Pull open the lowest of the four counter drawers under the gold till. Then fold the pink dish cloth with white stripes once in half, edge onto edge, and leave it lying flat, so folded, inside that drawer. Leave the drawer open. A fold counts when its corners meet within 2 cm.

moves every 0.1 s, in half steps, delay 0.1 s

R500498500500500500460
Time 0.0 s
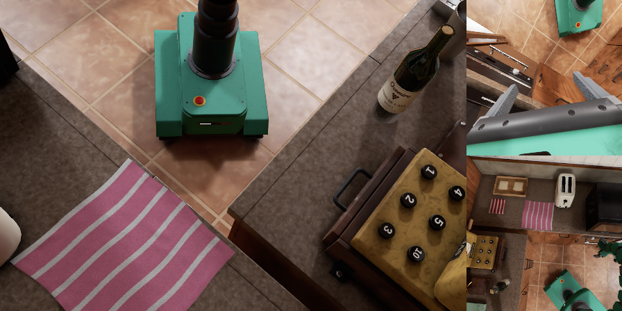C564 R428716456501600500600499509110e467629496

R508508497500496500460
R520522491499490498460
R535542480497482495500
R548560471495474493460
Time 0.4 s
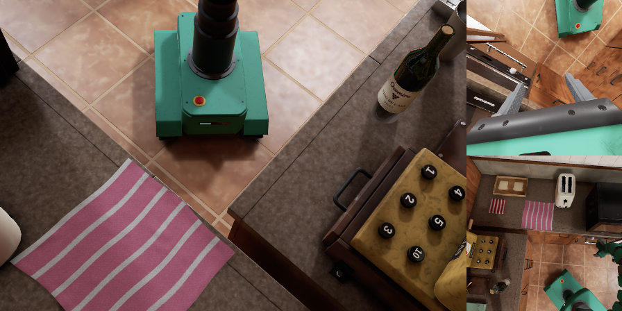C564 R430719454501600500599499514070e467630496

R559574466494468495460
R566580461492464496460
R567578460490464497500
R568580462490464497500
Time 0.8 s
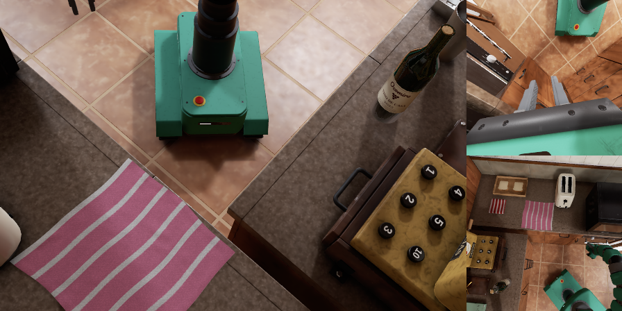C564 R443736447506600497593496537028e467636491

R567578460489462498500
R567582460489462498500
R567580460487464499500
R570580463487466499500
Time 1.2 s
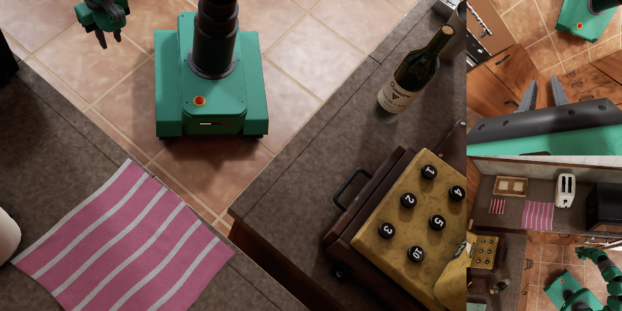C564 R456751439508599492581498558028e468645485

R570580463486466500500
R570582463486466500500
R571580465487466502500
R570578463485466503500
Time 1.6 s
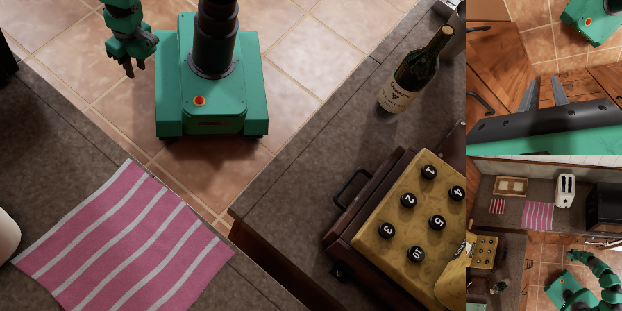C564 R472771430511598486561505579028e470656476

R572580467483468504500
R573580468482468503500
R572578467483468504500
R572580467482468505500
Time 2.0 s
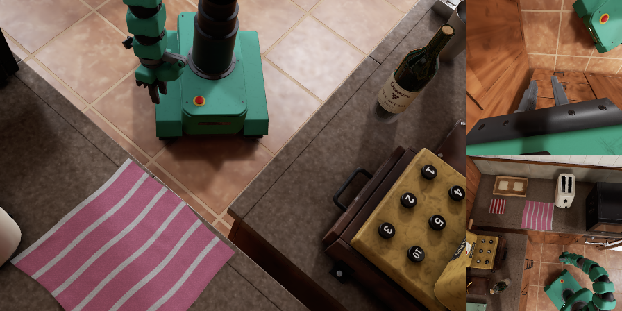C564 R487789422512597478540516590028e474669464

R573576468480470507500
R574578470482470505500
R577578470482470505500
R575576471480470507500
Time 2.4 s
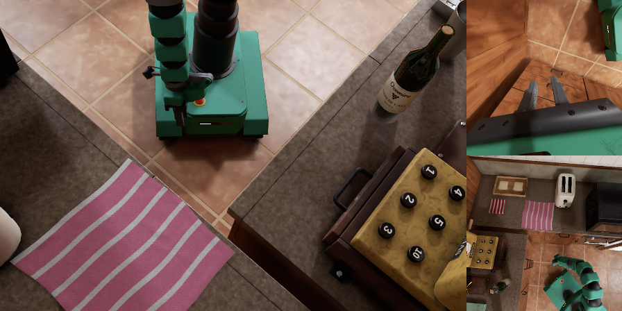C564 R503806415514594470518528594028e484684450

R576578473479470508500
R575576471479470508500
R578576472479470508500
R579574474480472509500
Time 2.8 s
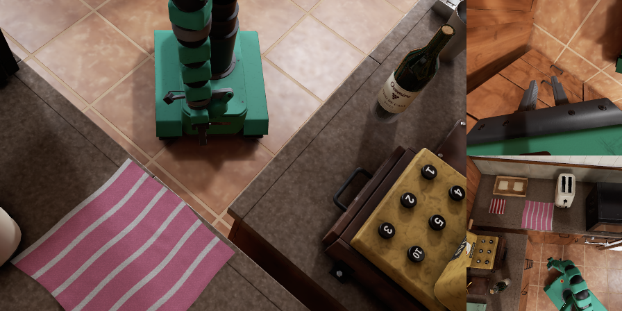C564 R519823410516590460496541591028e502701437

R580574475480472509500
R582574477478472511500
R581574480479472512500
R585574482478472513500
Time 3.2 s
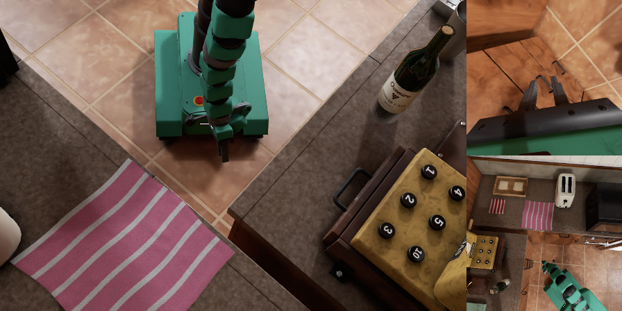C564 R536840404518585451474552582028e526721431

R585570482476472514500
R585570485476472514500e563596507
R580568488479474515500
R576562486479476515500
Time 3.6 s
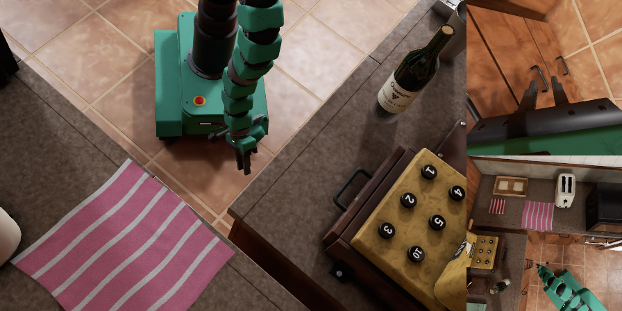C564 R554856401520579442453559565028e545741432

R563548492484478512500
R544532496489484508500
R528518498492492506500
hold
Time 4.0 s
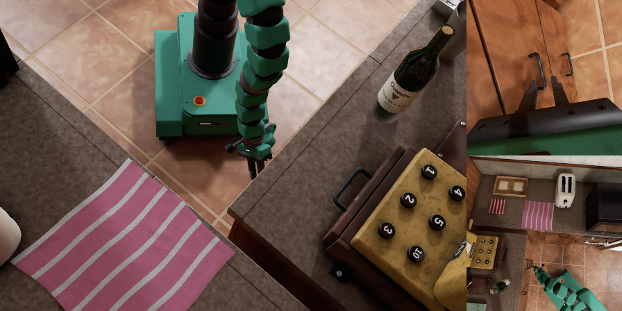C564 R564865399522575438441561553028e553755434

hold
hold
R500498500
hold
R500496500
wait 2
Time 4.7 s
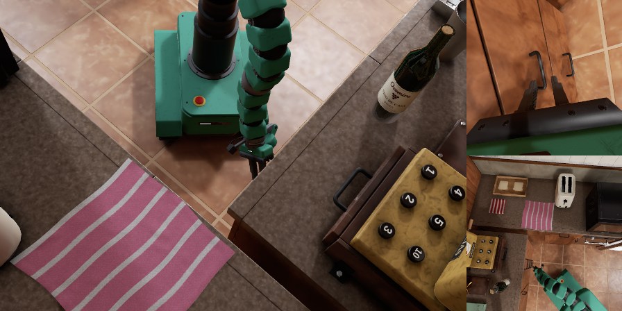C564 R566866398522574436440561551028e554757435

hold
R500500500
R500508500e497512500
R500520500e497524500
R498532501e494536499
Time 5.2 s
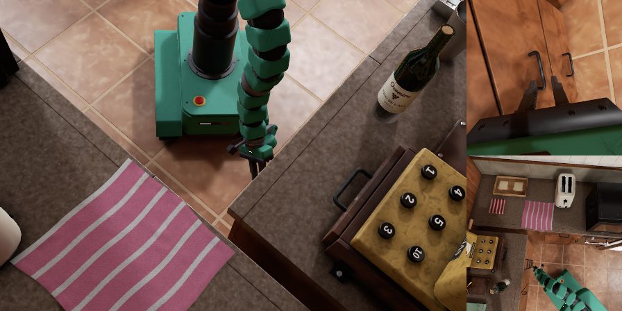C564 R566868398522574436440561551028e554758435

R498540501e494544499
R501542502e496546498
R501542502e499546498
R500538500e498542497
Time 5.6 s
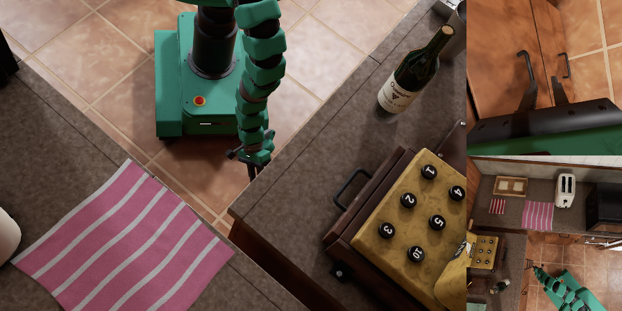C564 R566877398522574436440561551028e554766435

R500538500e498542497
R501538502e499542498
R501536502e499540498
R500534500e499538498
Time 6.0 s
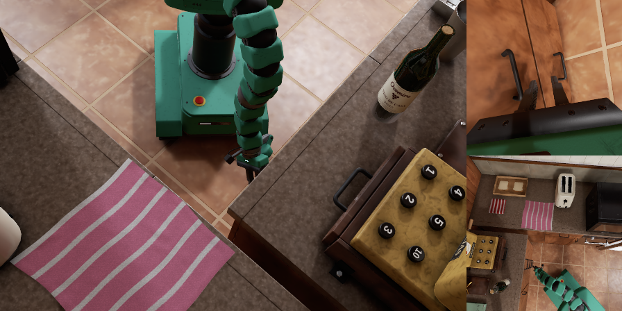C564 R566886398522574437440561551028e554775435

R500532500e499536498
R501534502e499538498
R498532501e499538498
R498536501e496540498
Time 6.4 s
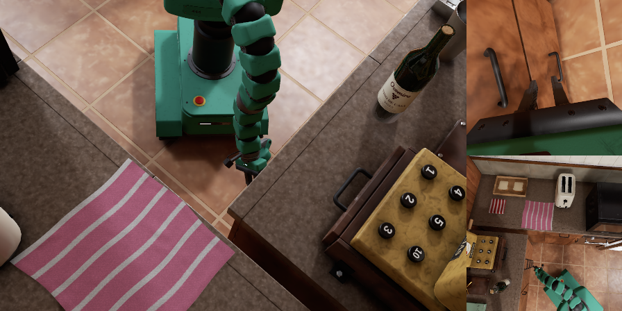C564 R566894398522574437440561551028e554783435

R500534500e499538498
R501534502e499538498
R500534500e499538498
R500536500e499540498
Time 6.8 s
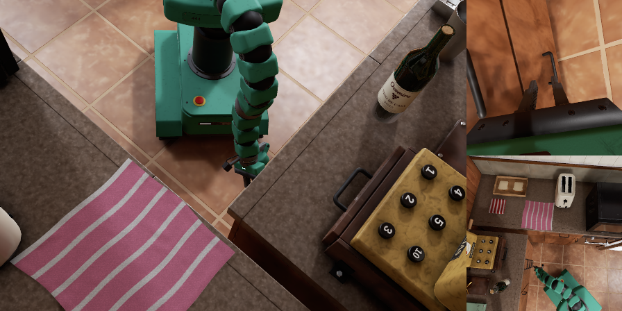C564 R566902398522574437440561551028e554791435

R500536500e499540498
R501536502e499540498
R500534500e499538498
R500524500e502530496
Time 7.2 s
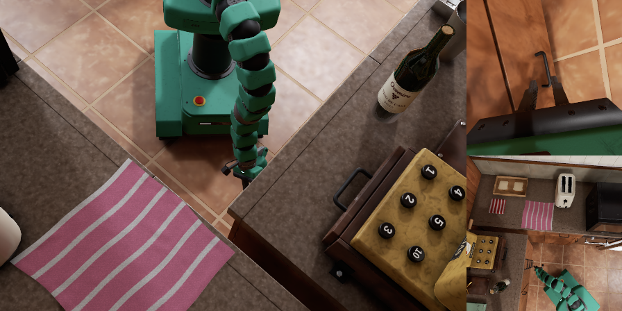C564 R566910398522574437440561551028e554800435

R500514500e504518499
Re504508499
hold
hold
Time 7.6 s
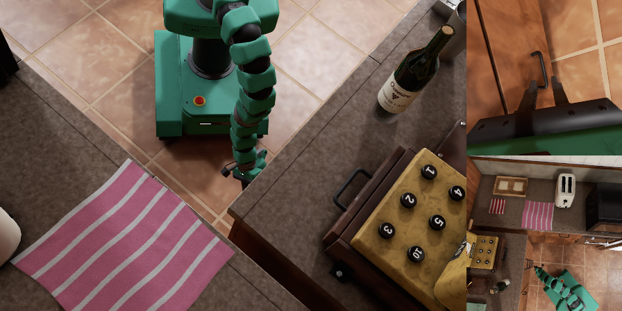C564 R566913398522574436440561551028e554804435

hold
hold
R505510489
R510522476500498500500
R513534466
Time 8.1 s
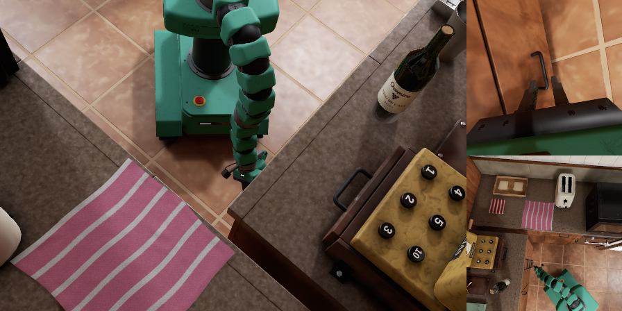C564 R567915397522574436439561551028e554805434

R514538464
R511534468500500497500
R510526469
R508526477
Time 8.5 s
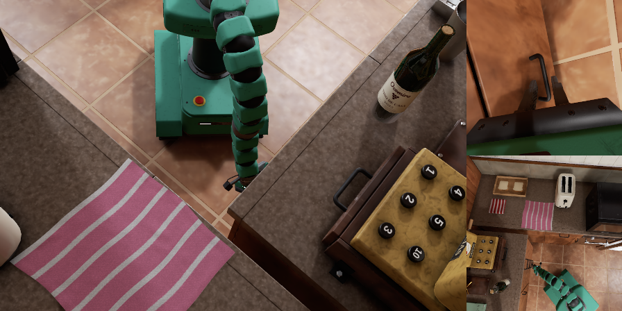C564 R569923389523574437440562551028e551812432

R510524476
R508520480
R506520484
R505510489
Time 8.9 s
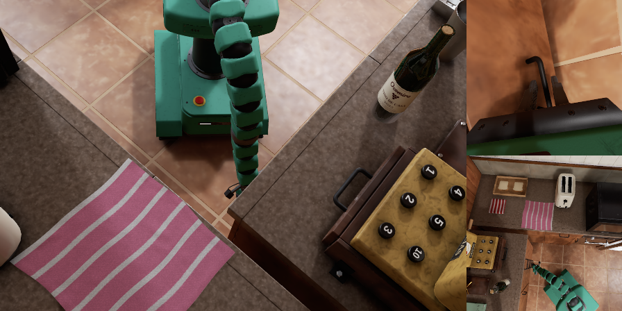C564 R571928384523574437440562551028e549819431

R499500498
hold
R500498500
hold
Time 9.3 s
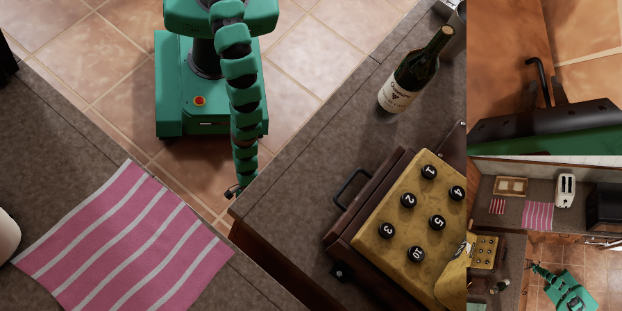C564 R571928384523574437440562551028e549820431

hold
R500496500500500500472
hold
hold
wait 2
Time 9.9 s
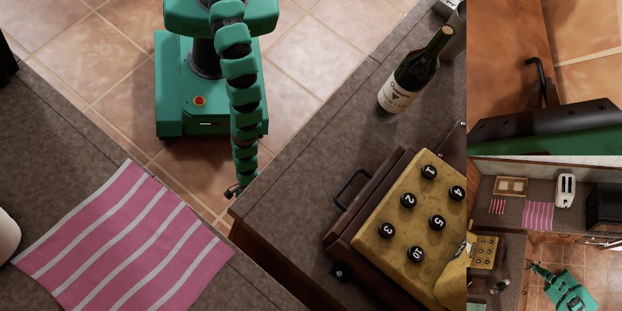C564 R571928384523574437440562551010e549819431

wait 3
R500496500
R491496509
R478496518
R460498533
R440498550
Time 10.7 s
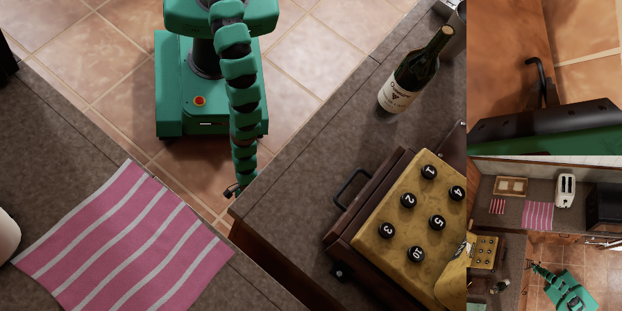C564 R570928385523574437440562550010e548819431

R435498553
R440500550
R441500549
R440500547
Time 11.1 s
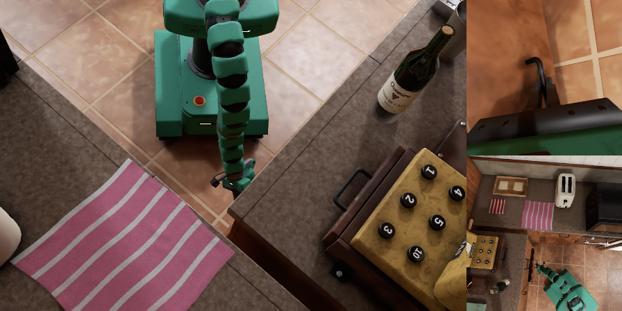C564 R557928396523573436440563550010e538820433

R440502547
R439502548
R439502548501502502500
R440502547
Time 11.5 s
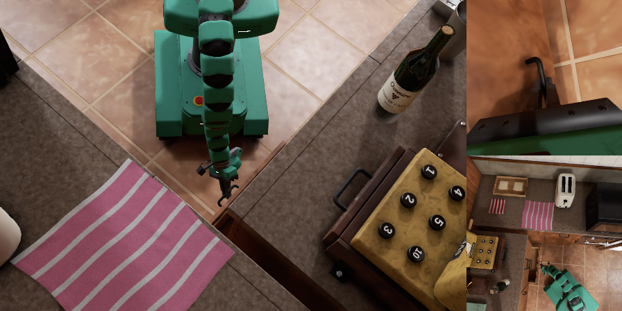C564 R544928407523573436440562550010e525821436

R437502549502502503500
R435502550
R439500548502502503500
R439500548502502503500
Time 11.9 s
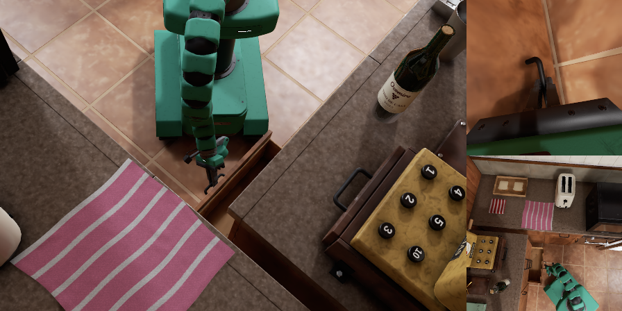C564 R532928417523574436439562550010e509823440

R437500547
R441500544
R452498536
R464498525
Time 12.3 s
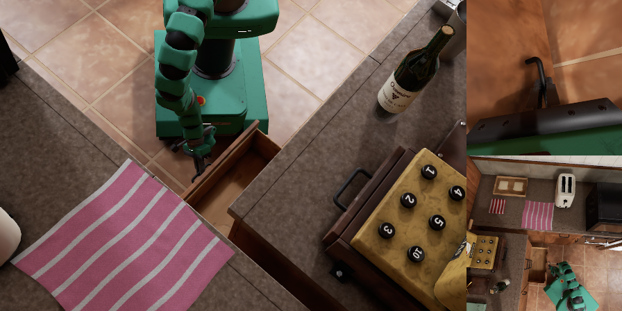C564 R521928426522574437439561550010e491824448

R479498512
R490498502501502502500
hold
R496498498
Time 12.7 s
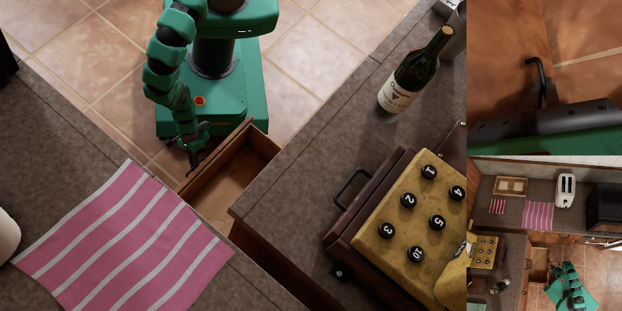C564 R516928431522575437439561550010e485825452

R500498500500500500500
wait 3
R500498500500500500514
hold
hold
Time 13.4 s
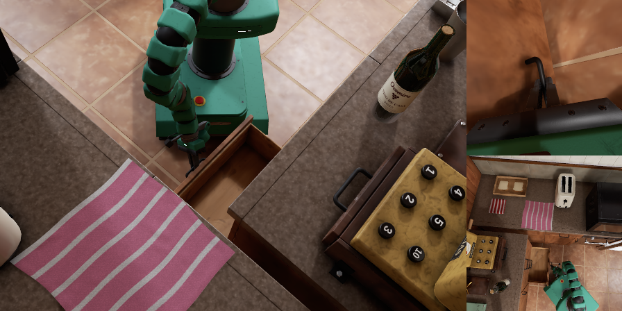C564 R516928431522575437439561551010e485825452

hold
hold
R497486510500502500500
R489474520501502502500
R489458522
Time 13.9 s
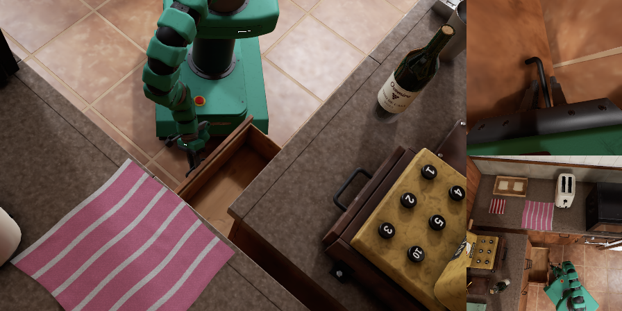C564 R516927432522575437439561551024e484824452

R491444519
R496432512
R501428502
R504438495
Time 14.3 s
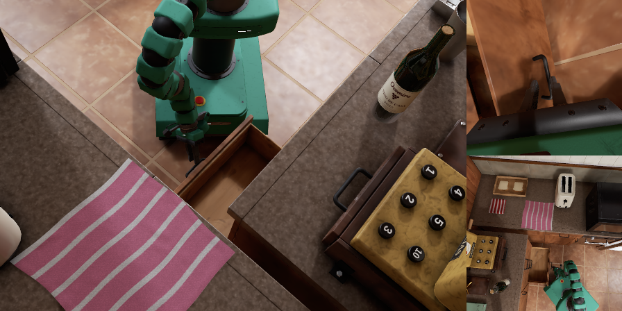C564 R514917436521575438439560552024e481815453

R504454495
R502474496
hold
hold
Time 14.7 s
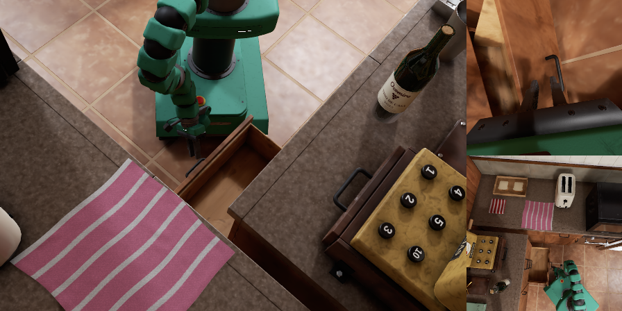C564 R514907436521575437439560552024e482806451

hold
hold
R500494500
R500484500e495490503
R501474502e495478503
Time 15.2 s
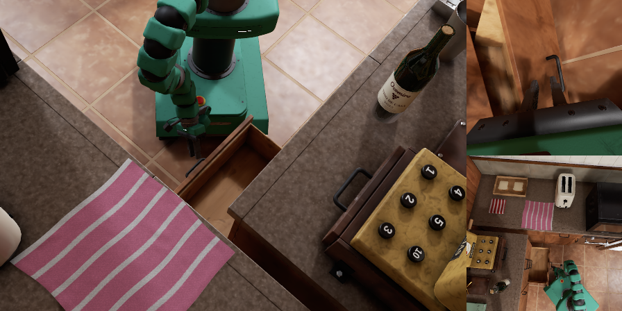C564 R514907435521575437439560551024e482805451

R498464501e497470502
R498456501e500460500
R500446500e500450500
R500442500e502448499
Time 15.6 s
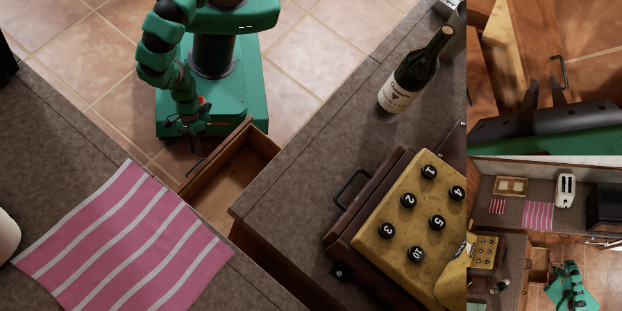C564 R514899435521575437439560551024e481798451

R500448500e500454500
R500460500e500464500
R500464500e500468500
R500462500e500466500
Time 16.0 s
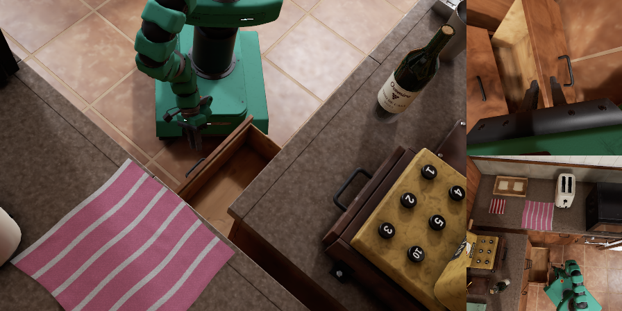C564 R514889435521575437439560551024e481788451

R500464500e500468500
R500468500e501472502
R500462500e501466502
R501456502e498458501
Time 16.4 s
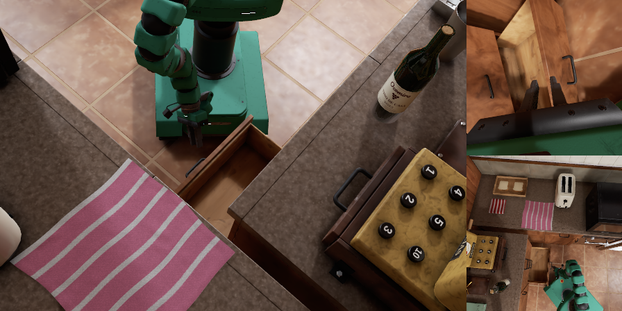C564 R514882435521575437439560551024e481781451

R501452502e498456501
R500454500e500458500
R500456500e502460499
R500460500e500464500
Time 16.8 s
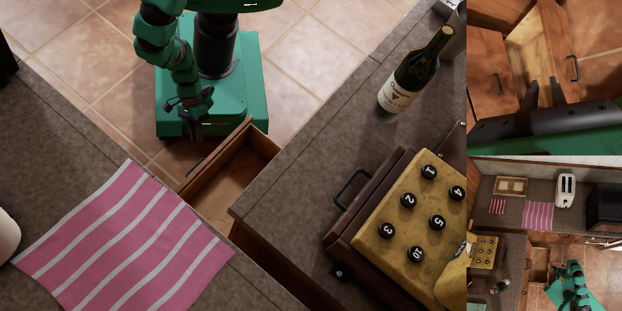C564 R515872435521575437439560551024e481771451

R500460500e500464500
R500460500e500464500
R498464501e498466501
R498460501e500464500
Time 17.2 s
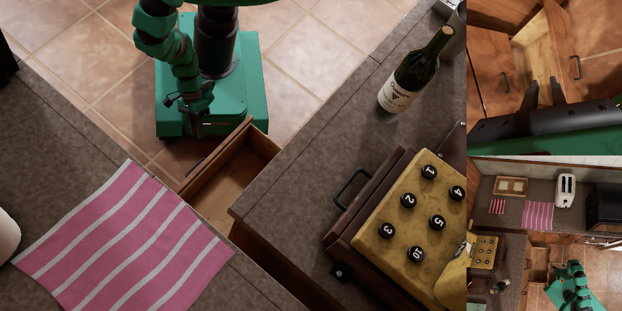C564 R515864435521575437439560551024e481763451

R500460500e503464500
R501462502e501466502
R500466500e500470503
R500472500e498476501
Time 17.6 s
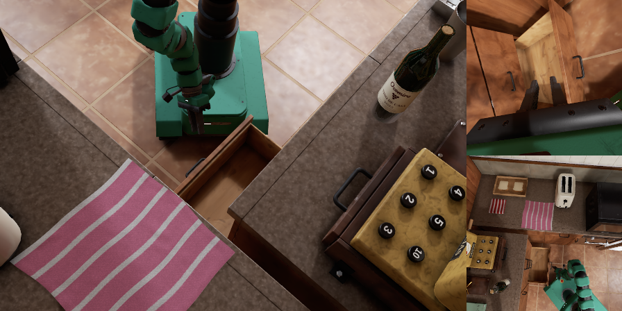C564 R514856435521575437439560551024e481755451

R500482500e500486500
hold
hold
hold
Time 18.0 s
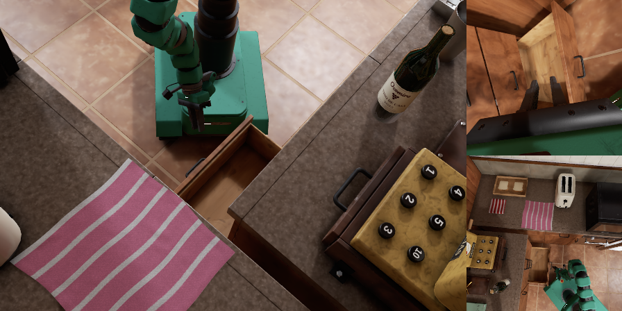C564 R514853435521575437439560551024e481752451

R498480487498500501503
R495462469500498503500
R494444450499496506500
R494430436500494507500
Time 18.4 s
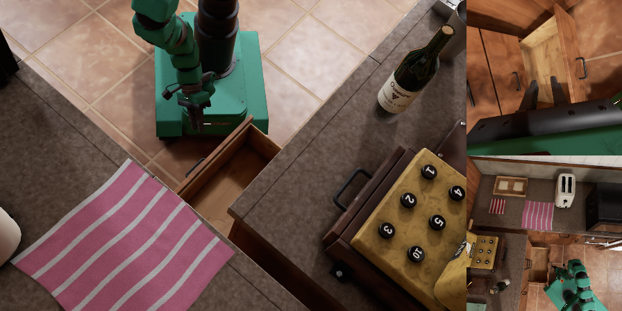C564 R514849432521575437438559551027e482747450

R495420427500494507500
R497416426501492509500
R499412425501492509500
R499410425502494510500
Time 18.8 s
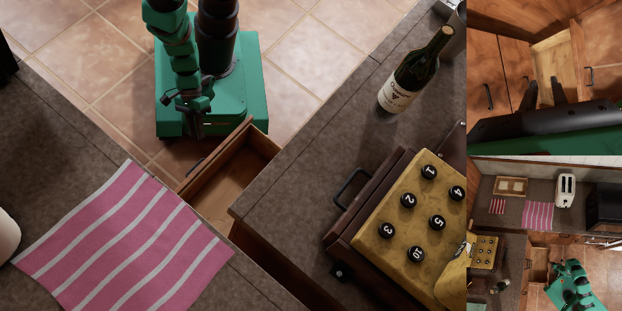C564 R513834418519577439432556548027e489726442

R498412428502494510500
R501412428501494512500
R501410428501496512500
R503410432502496513500
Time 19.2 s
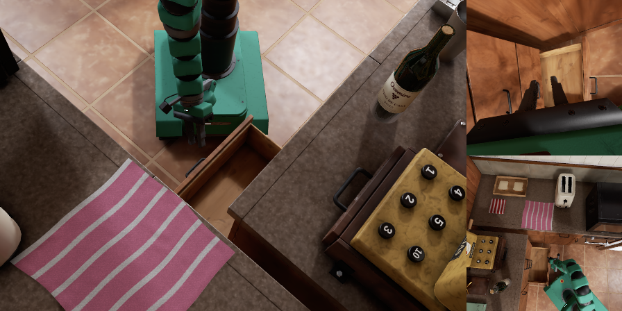C564 R512815402516579441426549546027e498702438

R500408431502498513500
R502408430502498513500e518416502
R503406432502498513500e520422503
R504408433502498513500
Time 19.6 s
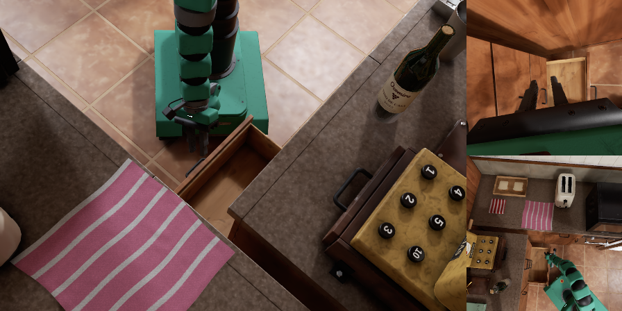C564 R513796387510581442421541545027e505683438

R505406431500498514500
R503406432500500514500
R503406432500500517500
R507408434500500517500
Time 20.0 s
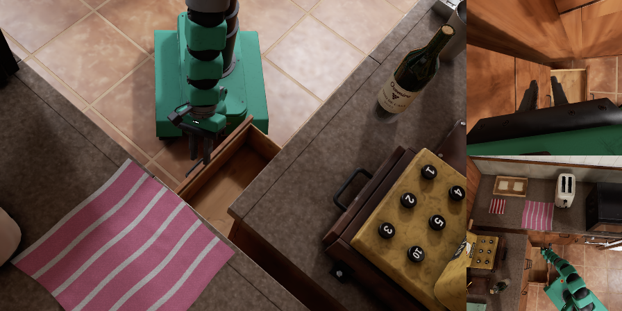C564 R514776373502582443416533544027e512668438

R509406433500502517500
R508406435500504517500
R510406434500504517500
R510406434498502518500
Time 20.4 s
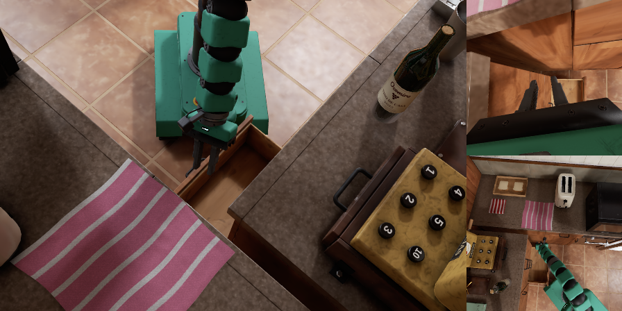C564 R515757358492583444413522545027e522658437

R513406432497504517500
R513408432495504518500
R517408430495504518500
R520412432495506518500
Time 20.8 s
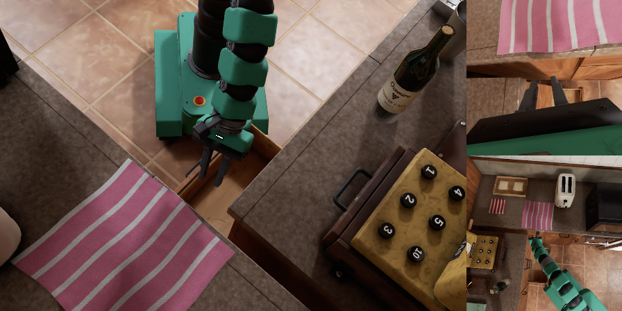C564 R517737344480580444412511547027e531653433

R520414435493506517500
R519424443493504515500
R513442456494504512500
R508458470494502509500
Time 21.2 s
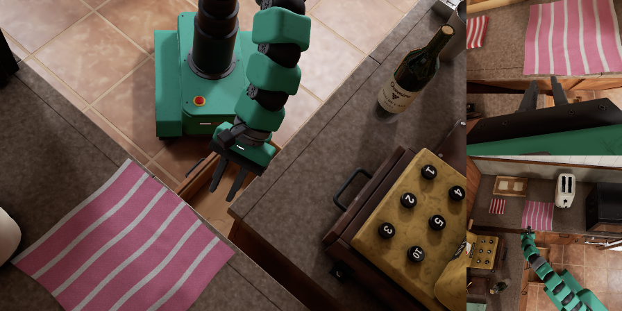C564 R522720330469576442413503550027e539655427

R502480486
hold
R497496500498500501500
hold
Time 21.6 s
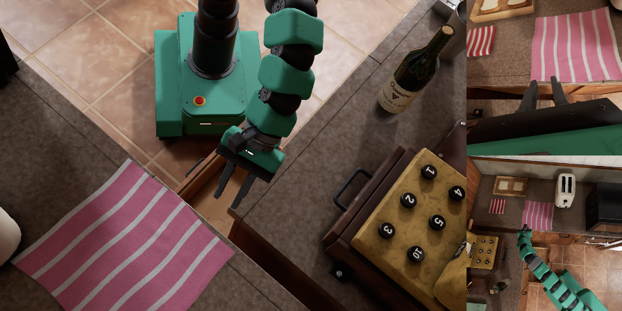C564 R523715326466573441414500551027e541657425

R500498500
R502508489497500502500
R502522474495500503500
R502540454491502504500
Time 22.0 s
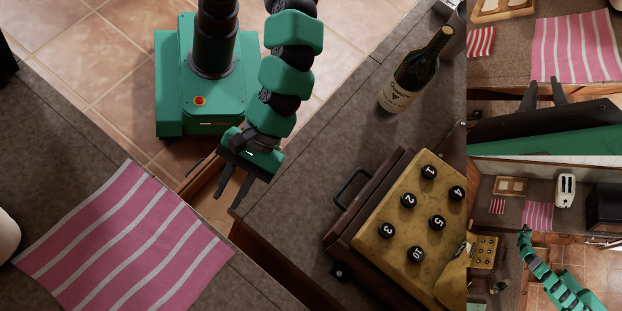C564 R523715325465572441414500551027e542658424

R500552444487502506500
R500562441489500508500
R502554447489500505500e496594463
R501556460491500504500
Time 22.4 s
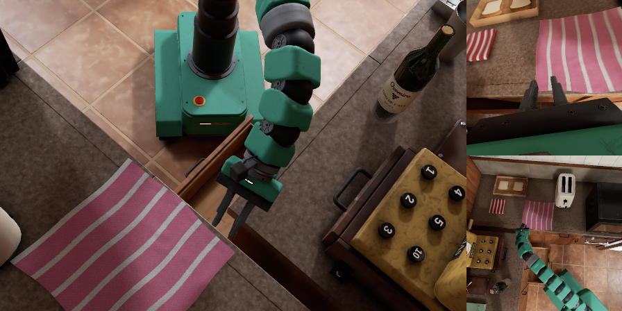C564 R523726314461567436414500552027e543674416

R496552471
R497540482
R495534493498500501500
R497518500
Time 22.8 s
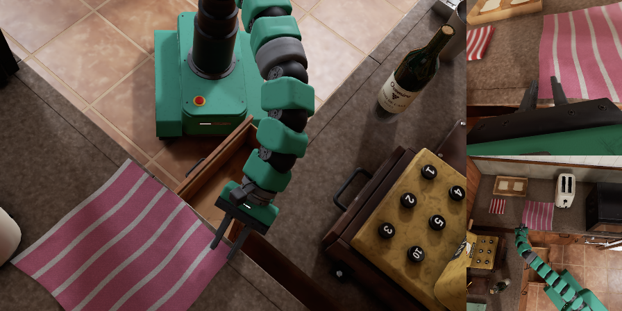C564 R523737307460564434414500552027e542690410

hold
hold
hold
hold
